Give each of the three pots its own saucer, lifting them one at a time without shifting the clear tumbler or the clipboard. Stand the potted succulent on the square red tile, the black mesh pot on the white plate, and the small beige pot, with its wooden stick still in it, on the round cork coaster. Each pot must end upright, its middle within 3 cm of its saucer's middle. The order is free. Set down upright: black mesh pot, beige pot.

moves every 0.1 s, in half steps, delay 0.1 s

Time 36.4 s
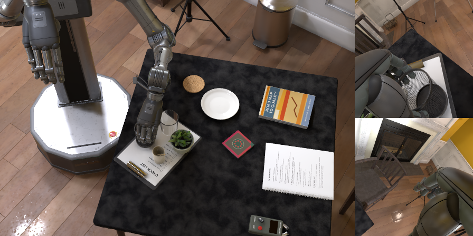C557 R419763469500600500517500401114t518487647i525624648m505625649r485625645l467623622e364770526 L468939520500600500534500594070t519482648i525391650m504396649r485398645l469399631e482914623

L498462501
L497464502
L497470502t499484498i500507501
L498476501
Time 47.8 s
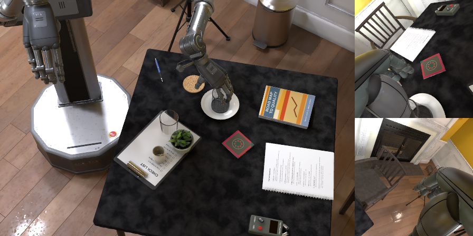C557 R419763469500600500517500401114t518487647i525624648m505625649r485625645l467623622e363770526 L533918547500600499418501557114t518513647i525376648m504375649r485375645l467377622e525871649

L430498416503476501500
L430498416500478500500
L430498416500476500500
L431500418500476500500
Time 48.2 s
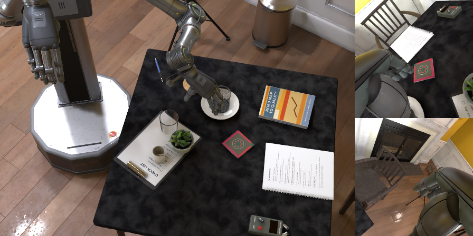C557 R419763469500600500517500401114t518487647i525624648m505625649r485625645l467623622e363770526 L523918534500600500411500546114t518513647i525376648m504375649r485375645l467377622e512892628

L432502420500478500500
L434504423502478499500
L438510433502482499500
L443516441502484499500
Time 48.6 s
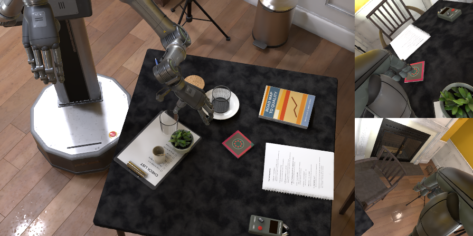C557 R419763469500600500517500401114t518487647i525624648m505625649r485625645l467623622e364770526 L513919521500600500406500534114t518513647i525376648m504375649r485375645l467377622e496903608

L451520455500488500500
L459522464499490498500
L469518472
L476514480499494498500
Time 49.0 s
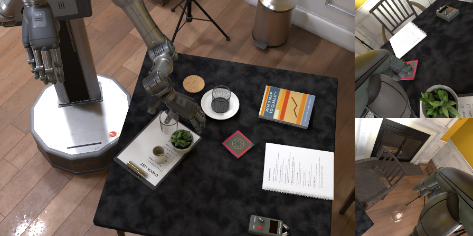C557 R419763469500600500517500401114t518487647i525624648m505625649r485625645l467623622e364770526 L505922513500600500404500527114t518513647i525376648m504375649r485375645l467377622e483908597

hold
L490502495
hold
hold
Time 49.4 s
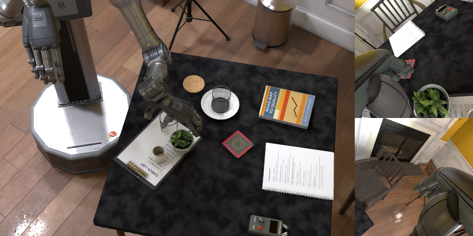C557 R419763469500600500517500401114t518487647i525624648m505625649r485625645l467623622e364770526 L503924510500600500403500524114t518513647i525376648m504375649r485375645l467377622e478909594

hold
L498506501
L498512501
L498522501
L499530503
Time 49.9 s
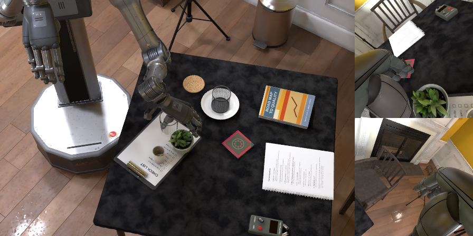C557 R419763469500600500517500401114t518487647i525624648m505625649r485625645l467623622e364770526 L503925510500600500403500524114t518513647i525376648m504375649r485375645l467377622e477910594

L498538504
L498544504
L497548502
L498550501
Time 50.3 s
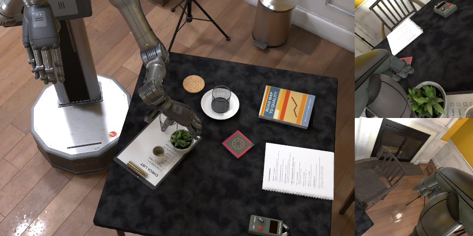C557 R419763469500600500517500401114t518487647i525624648m505625649r485625645l467623622e364770526 L503930510500600500403500524114t518513647i525376648m504375649r485375645l467377622e475912596

L498550501
L498550501
L498546501
L498542501
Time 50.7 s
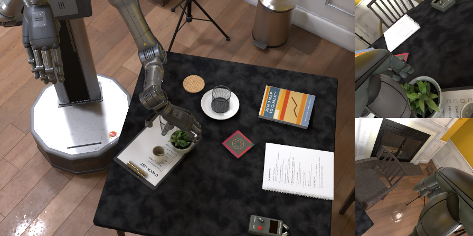C557 R419763469500600500517500401114t518487647i525624648m505625649r485625645l467623622e364770526 L503938510500600500403500524114t518513647i525376648m504375649r485375645l467377622e472914598

L498534501
L498526501
L498516501
hold
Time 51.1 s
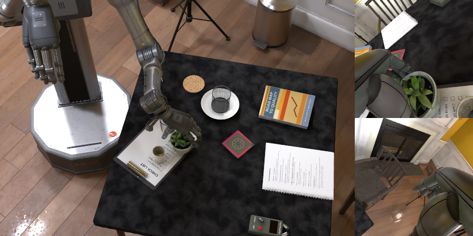C557 R419763469500600500517500401114t518487647i525624648m505625649r485625645l467623622e364770526 L503945510500600500403500524114t518513647i525376648m504375649r485375645l467377622e470915600

hold
hold
hold
Lt500492501i500503501m500504500r500503500l500502501
Lt500489501i500507501m500507500r500507500l500505503
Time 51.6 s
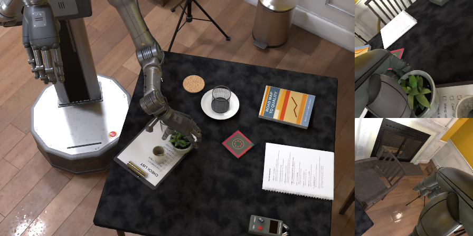C557 R419763469500600500517500401114t518487647i525624648m505625649r485625645l467623622e364770526 L503946510500600500403500524114t518513647i525376648m504375649r485375645l467377622e470915600

Lt500487501i500502501m500510500r500510500l500507504
Lt500489500i500498499m500510500r500510500l500507503
Lt500490500m500510500r500510500l500507503
Lt500496500m500510500r500510500l500505502
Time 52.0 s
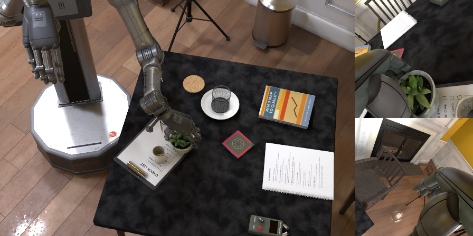C557 R419763469500600500517500401114t518487647i525624648m505625649r485625645l467623622e364770526 L503946510500600500403500524096t518496648i525378649m504387649r485387645l467388628e470915600

Lt500498500i500502501m501500500r500501500l500498499
Lt500492500i499507502m501500500
Lt500481500i499512503m500502500
Lt501474498i499514503m500506500
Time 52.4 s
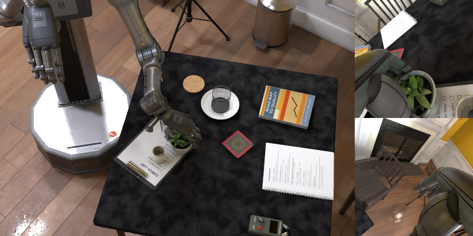C557 R419763469500600500517500401114t518487647i525624648m505625649r485625645l467623622e364770526 L503946510500600500403500524088t518492648i525381650m505390649r485390645l468391629e470915600

Lm500507499
Li500514502m500510499r500501500l499497499
Ll499498499
hold
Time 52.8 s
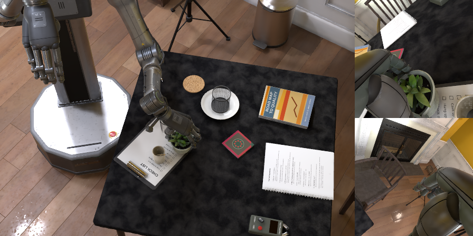C557 R419763469500600500517500401114t518487647i525624648m505625649r485625645l467623622e364770526 L503946510500600500403500524084t518488648i525382650m505389649r485390645l468390629e470915600

Li499512502
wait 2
L498494501
L498490501
L500484500
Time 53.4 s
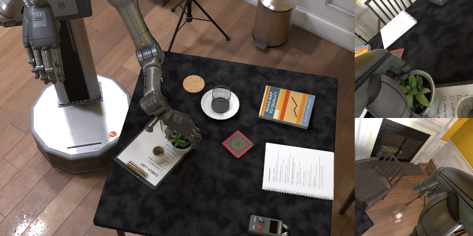C557 R419763469500600500517500401114t518487647i525624648m505625649r485625645l467623622e364770526 L503946510500600500403500524083t518488648i525383650m504390649r485391645l469393630e470915600

L499478498
L501474497
L501472497
L502470499
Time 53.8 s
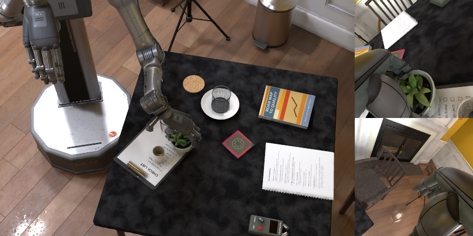C557 R419763469500600500517500401114t518487647i525624648m505625649r485625645l467623622e364770526 L503944510500600500403500524083t518488648i525383650m504390649r485391645l469393630e471915600

L500470500
L500474500
L500478500
hold
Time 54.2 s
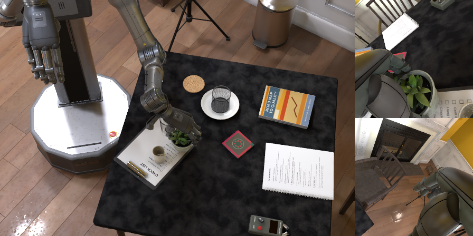C557 R419763469500600500517500401114t518487647i525624648m505625649r485625645l467623622e364770526 L503940509500600500403500524083t518488648i525383650m504390649r485391645l469393630e472914598

Lt499479498i500511502m501510500
hold
hold
L501490502
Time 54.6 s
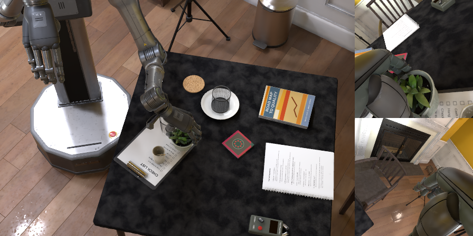C557 R419763469500600500517500401114t518487647i525624648m505625649r485625645l467623622e364770526 L504939509500600500403500524083t517488648i526383650m505389649r485391645l469393630e473913598

L507486500
L514478501
L521472499
L531470500t502479498
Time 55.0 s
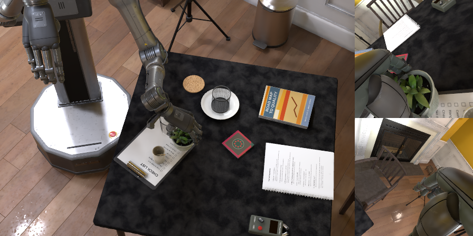C557 R419763469500600500517500401114t518487647i525624648m505625649r485625645l467623622e364770526 L505938509500600500403500524083t517488648i526383650m505389649r485391645l469393630e474913598

L538468500
L549470503
L559474504500502500500
L570480507
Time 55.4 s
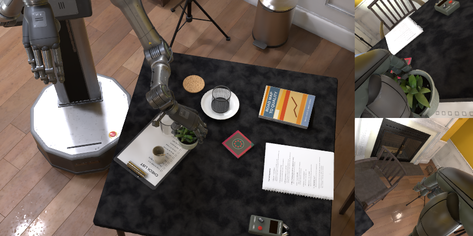C557 R419763469500600500517500401114t518487647i525624648m505625649r485625645l467623622e364770526 L510934509500600500403500524083t518487648i526383650m505389649r485391645l469393630e480909597

L578486509
L583490510
L584492512500502500500
L584494512
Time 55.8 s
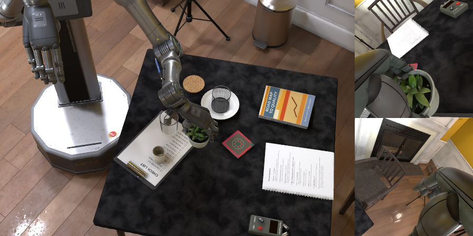C557 R419763469500600500517500401114t518487647i525624648m505625649r485625645l467623622e364770526 L522932510500600500403500525083t518487648i526383650m505389649r485391645l469393630e491904599

L584494512
L584492512
L586492511499502498500
L586492511
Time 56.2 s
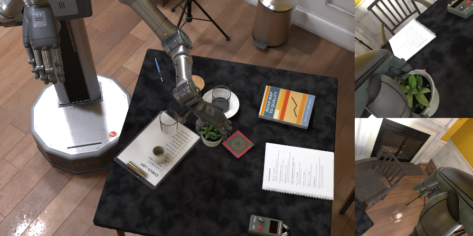C557 R419763469500600500517500401114t518487647i525624648m505625649r485625645l467623622e364770526 L535932511499600501403499526083t518487648i526383650m505389649r485391645l469393630e500898602

L586492511
L584494512
L582496511499502498500
L573504509
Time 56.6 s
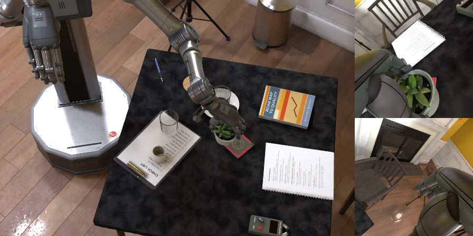C557 R419763469500600500517500401114t518487647i525624648m505625649r485625645l467623622e363770526 L549932512499600501404499527083t518487648i526383650m505389649r485391645l469393630e507892604

L561514507
L545524505
L531530505
L519532505
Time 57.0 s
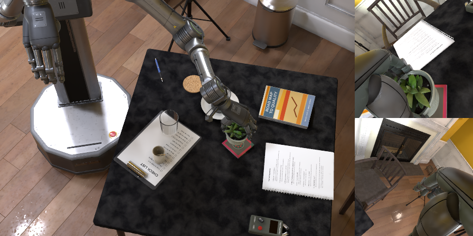C557 R419763469500600500517500401114t518487647i525624648m505625649r485625645l467623622e363770526 L560935513499600501404499528083t518487648i526383650m505389649r485391645l469393630e511888605

L509532504
L505528504
L501522502i498511501
L499518503
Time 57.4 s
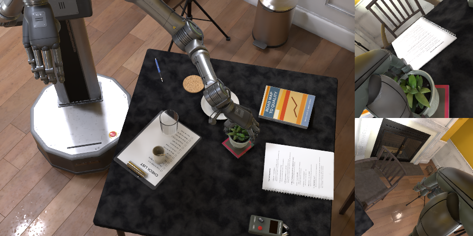C557 R419763469500600500517500401114t518487647i525624648m505625649r485625645l467623622e363770526 L563940514500600500404499528083t518487648i526383650m505389649r485391645l469393630e510889604

L497514502
L498512504
L498510504
L498508504
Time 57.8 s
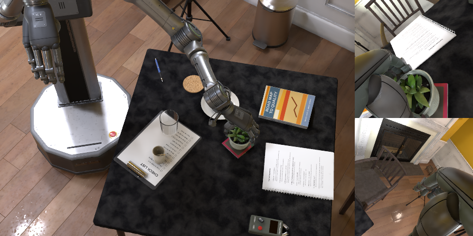C557 R419763469500600500517500401114t518487647i525624648m505625649r485625645l467623622e363770526 L563944514500600500404500528083t519487648i525384649m505389649r485391645l469393630e509890604

L497504502
L498502501
L498498501
hold
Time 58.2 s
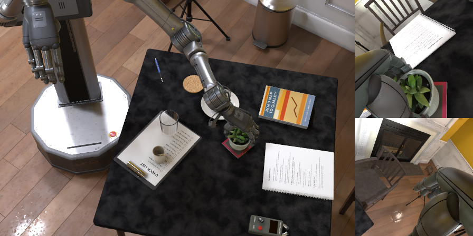C557 R419763469500600500517500401114t518487647i525624648m505625649r485625645l467623622e363770526 L563946514500600500404500528082t519487648i525384649m505389649r485391645l469393630e508891604

hold
L497498502t500485499i500508502m500508500l499497499
Lt500495500i500503501m500503500l500499500
Lt500501500i499500500m500499500
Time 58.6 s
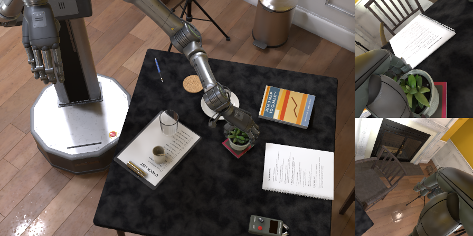C557 R419763469500600500517500401114t518487647i525624648m505625649r485625645l467623622e363770526 L563946514500600500404500528083t519487648i525383649m505389649r485391645l468393630e508891604

Li499500500r500499500
L499498503m500499500r500498500l500499500
Lt500499500i500499500m500499500
Lt500502500i500498500m500497500r500496500l500497499
Lt500509500i500495500m500494500r500493500l499492497
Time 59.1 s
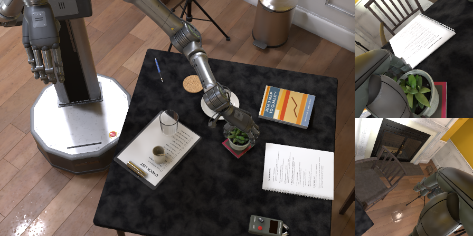C557 R419763469500600500517500401114t518487647i525624648m505625649r485625645l467623622e363770526 L563946514500600500404500528088t519490648i524380649m505387649r485389645l469393629e508891604

Lt499518500m500491500r500491500l499490496
Lt499519500m500491500r500491500l499491496
Lt500514498r500493500l499492496
Lt500506499
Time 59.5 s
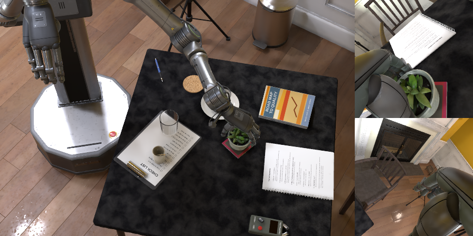C557 R419763469500600500517500401114t518487647i525624648m505625649r485625645l467623622e364770526 L563946514500600500404500528114t518509648i525376648m505377649r485378645l467381625e508891604

hold
L497496502
hold
hold
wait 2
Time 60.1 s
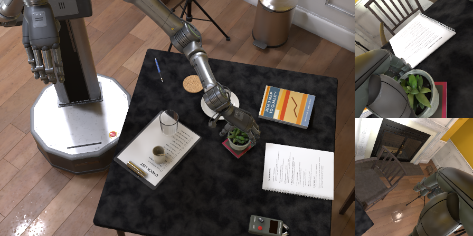C557 R419763469500600500517500401114t518487647i525624648m505625649r485625645l467623622e363770526 L563946514500600500404500528114t518513647i525376648m505376649r485375645l467377622e508891604

L498488501
L498480501
L498464501
L497452499
L497438499
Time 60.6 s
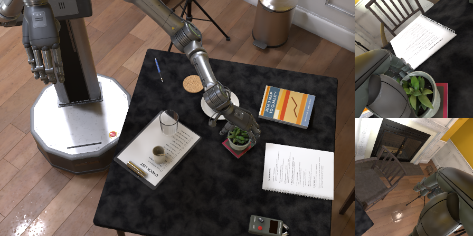C557 R419763469500600500517500401114t518487647i525624648m505625649r485625645l467623622e363770526 L563943514500600500404500528114t518513647i525376648m505376649r485375645l467377622e509890604

L497426502
L498412501
L497402502
L488404500498500501500
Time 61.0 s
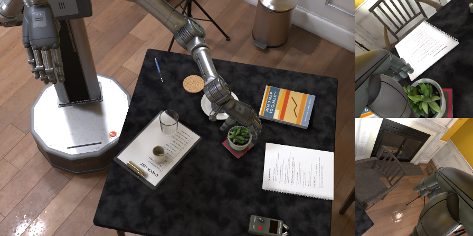C557 R419763469500600500517500401114t518487647i525624648m505625649r485625645l467623622e363770526 L563932514500600500404500528114t518513647i525376648m505376649r485375645l467377622e512887605

L474414500498498501500
L450438498497496502500
L427460495497496502500
L407480494495494503500
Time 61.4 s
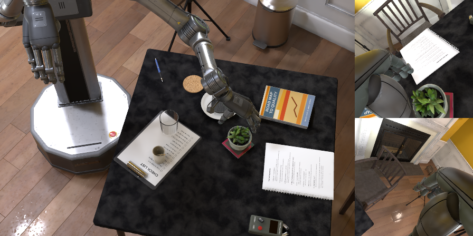C557 R419763469500600500517500401114t518487647i525624648m505625649r485625645l467623622e363770526 L559920513500600498404500527114t518513647i525376648m505376649r485375645l467377622e516882605

L394492492494494501500
L389496491494492501500
L386500490494492501500
L385500488494492501500
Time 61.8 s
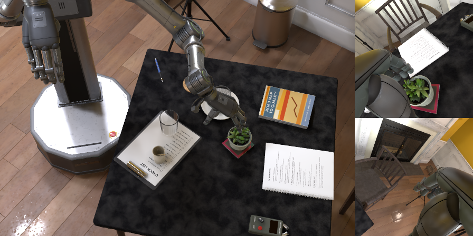C557 R419763469500600500517500401114t518487647i525624648m505625649r485625645l467623622e363770526 L543918511500600495403501523114t518513647i525376648m505376649r485375645l467377622e511888604

L385500488493492504500
L387500487493492504500
L387500487493492504500
L387500487494492501500
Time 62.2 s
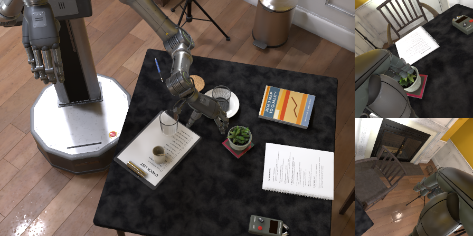C557 R419763469500600500517500401114t518487647i525624648m505625649r485625645l467623622e364770526 L526919509499600491402500519114t518513647i525376648m505376649r485375645l467377622e501896600

L387500487494492501500
L387500487494492501500
L388502486494492501500
L390506485494490501500
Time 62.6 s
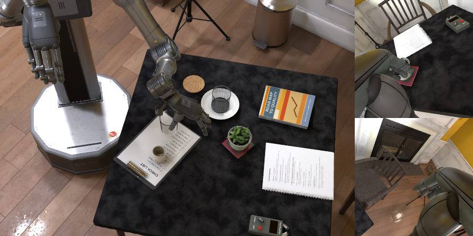C557 R419763469500600500517500401114t518487647i525624648m505625649r485625645l467623622e364770526 L509919507499599487401501514114t518513647i524376648m505376649r485375645l467377622e487905595

L394512483494490501500
L398520478494488501500
L403528472497486502500
L415534472498486501500
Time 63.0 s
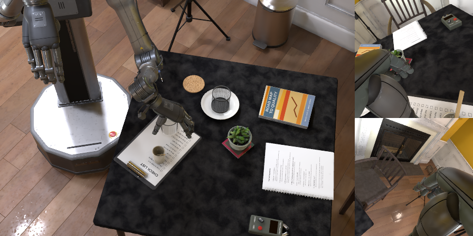C557 R419763469500600500517500401114t518487647i525624648m505625649r485625645l467623622e364770526 L493921504499599484400500508114t518513647i525376648m505376649r485375645l467377622e469912590

L426536475498488501500
L444538481497490499500
L458536486
L473532491500496500500
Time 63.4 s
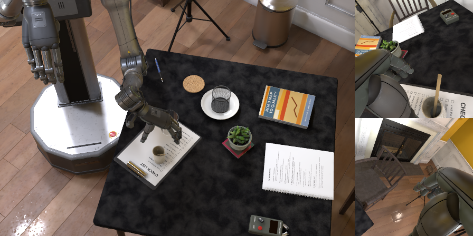C557 R419763469500600500517500401114t518487647i525624648m505625649r485625645l467623622e364770526 L482927499500599483400500502114t518513647i525376648m505376649r485375645l467377622e453915586

L485528495
L493518497500498500500
hold
hold
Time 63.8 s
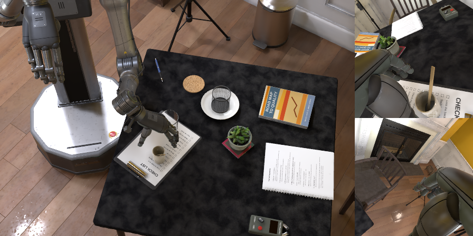C557 R419763469500600500517500401114t518487647i525624648m505625649r485625645l467623622e364770526 L480932498500599483400500500114t518513647i525376648m505376649r485375645l467377622e449916586

hold
L497498502
hold
Lt500498500i500505501m500501499r500501500l500501501
L498504501t500495501i500509501m500505500r500505500l500504502
L498510501t500492501i501511501m500508500r500508500l500506503
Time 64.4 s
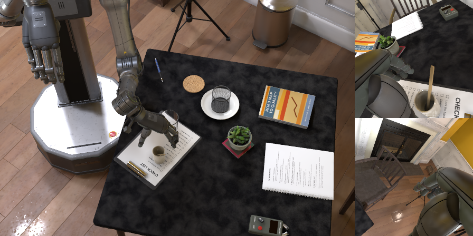C557 R419763469500600500517500401114t518487647i525624648m505625649r485625645l467623622e364770526 L480932498500598483400500500114t518511647i524379649m505377649r485376645l467378623e448916586

L499520498t500491501i501510500m500510500r500510499l500507503
L498526497t500490500i500510500m500511500r500510500
L498532497t500490500i500504500m500511500r500510500l500504502
L498536497t500497500i500503500m500505500r500505500l500505503
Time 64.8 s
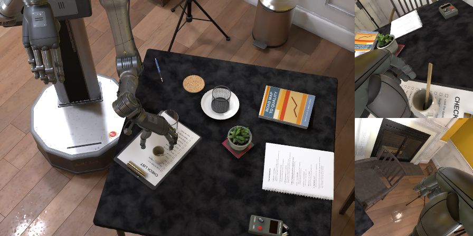C557 R419763469500600500517500401114t518487647i525624648m505625649r485625645l467623622e364770526 L480935498500599483400500500090t518499648i525393649m505389649r485389645l467386626e448916587

L498538497t500496500m500504500r500504500l500506503
L498538497i500502500m500501500
L498538497t500490500i500505500m500502500
L498534497t500499500i500501500
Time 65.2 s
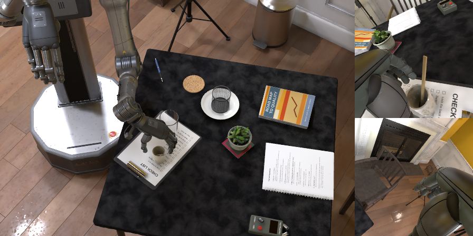C557 R419763469500600500517500401114t518487647i525624648m505625649r485625645l467623622e364770526 L480942497500599483400500500081t518494648i525395649m505394649r485394645l467392629e447917588

L498530497i500499500
L498522497
L497514499
hold
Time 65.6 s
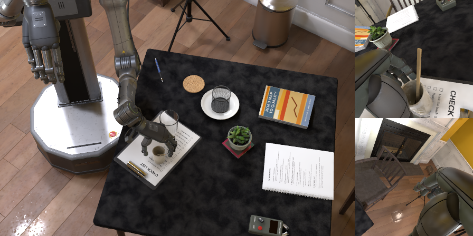C557 R419763469500600500517500401114t518487647i525624648m505625649r485625645l467623622e364770526 L480947496500599483400500500080t518493648i525395649m505395649r485394645l467392629e446917589

hold
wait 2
Lt500497500i500503500m500503500r500503500l500504500
Lt500494500i500507500m500507500r500507500l500508501
Lt500491500i500510500m500510500r500509500l500510500
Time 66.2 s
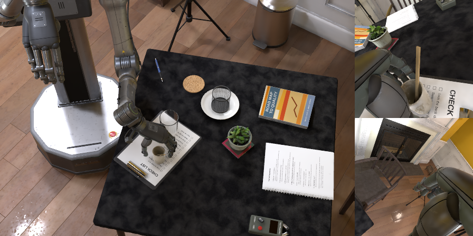C557 R419763469500600500517500401114t518487647i525624648m505625649r485625645l467623622e364770526 L480947496500598483400500500079t518493648i525396649m505396649r485395645l467394630e446917589

Lt500489500i500510500m500511500r500510500l500510500
Lt500490500i500510500m500511500r500510500l500510500
Lt500490500i500510500m500511500r500511500l500510500
Lt500491500i500505500m500505500r500505500l500505500
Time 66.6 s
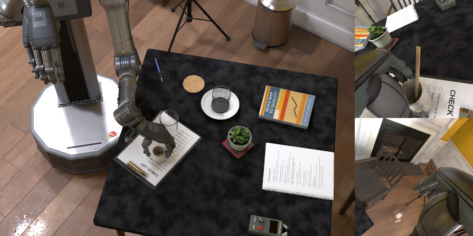C557 R419763469500600500517500401114t518487647i525624648m505625649r485625645l467623622e364770526 L480947496500598483400500500054t518481648i525409649m505409649r485407645l467407630e446917589

Lt500497500i500505500m500498500r500505500l500504500
Lt500496499i500503499m500502499r500506500l500503500
Lt501489498i500507499m500505499l500503500
Lt501482496i499510498m500506499
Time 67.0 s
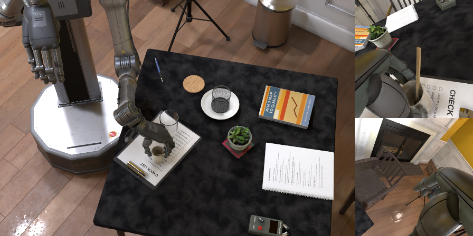C557 R419763469500600500517500401114t518487647i525624648m505625649r485625645l467623622e364770526 L480947496500598483400500500046t518477648i525414649m505412649r485416645l467414630e446917589

hold
Lt501481496i499512498m500507499r500502500l500503500
Lt501482496m500508498
Lr500502500
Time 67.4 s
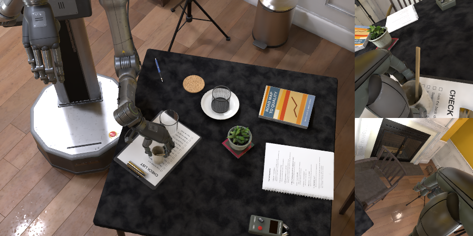C557 R419763469500600500517500401114t518487647i525624648m505625649r485625645l467623622e364770526 L480947496500598483400500500043t518475648i525414649m504414649r485420645l468417630e446917589

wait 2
L498494501
L498490501
L498484501
L498478501
L498474501
